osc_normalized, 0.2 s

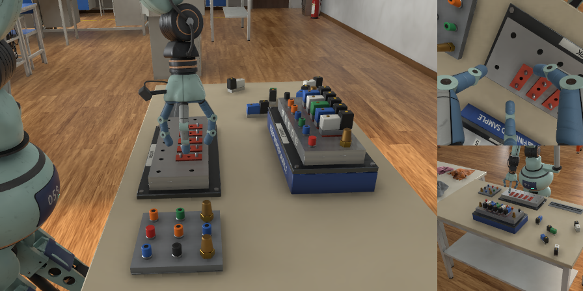R 375 -20 915, 0 -21 -98, 8 97 -21, 81, tips 0 -48 146, 43 24 147, -42 24 147. Base. Camera 381 -812 1294, 7 89 -44, 100 -9 -2

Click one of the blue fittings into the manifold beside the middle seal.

[0.009, -0.053, 0.038, 0.000, 0.000, 0.000, 0.12, 0.000, 0.072, -0.002, -0.061, -0.035, 0.000, 0.065, -0.038, 0.000, 0.000, 0.000, 0.000]
